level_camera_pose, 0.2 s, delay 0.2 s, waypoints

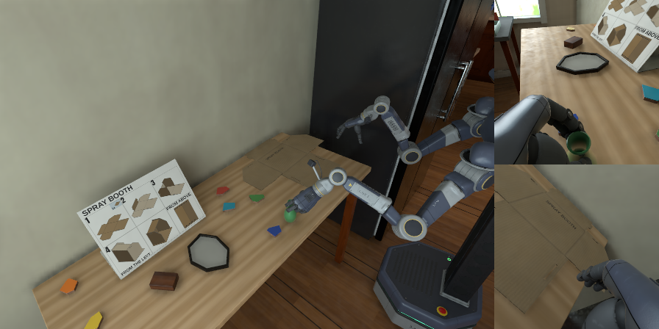R 485 789 1252, 0 100 0, -82 0 57, 96, tips 15 -12 123, 21 106 124, 4 106 125, -13 107 122, -28 104 102. L 130 851 851, -42 81 42, 71 0 71, 18, tips 15 -28 124, 24 -59 125, 6 -63 125, -10 -43 56, -22 -42 51. Base. Camera 946, -4 59 81, 100 7 0
R621697563500600500418500557096t500500500i500500500m500500500r500500500l500500500 L533713463458581542571500571018t500500500i500500500m500500500r500500500l500500500 B500500500

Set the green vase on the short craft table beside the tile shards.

L533713463458581542571500571026t500505499i499495499m500495500l501501501
